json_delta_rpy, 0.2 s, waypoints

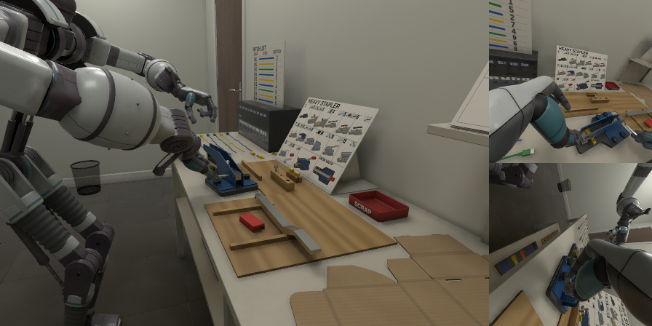R 562 -246 69, 66 25 -71, -34 94 1, 2, tips 22 43 153, 24 74 155, 9 56 78. L 545 83 191, 11 -69 -71, -99 -16 0, 34, tips 21 -20 153, 21 -95 154, 9 -55 93. Camera 534 -1143 385, 14 95 -30, 99 -14 0

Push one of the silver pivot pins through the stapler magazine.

{"right": {"position": {"x": 2.6, "y": 0.9, "z": -5.3}, "grip": 0.00, "thumb": {"thumb_x": 0.6, "thumb_y": 8.3, "thumb_z": -2.1}, "index": {"index_x": 1.1, "index_y": -7.9, "index_z": -2.2}, "middle": {"middle_x": 0.0, "middle_y": 0.0, "middle_z": -0.1}}, "left": {"position": {"x": 0.0, "y": -0.4, "z": -0.2}, "thumb": {"thumb_x": 0.1, "thumb_y": 0.3, "thumb_z": 0.0}, "index": {"index_x": -0.6, "index_y": -0.5, "index_z": 0.0}, "middle": {"middle_x": 0.0, "middle_y": 0.1, "middle_z": 0.0}}}
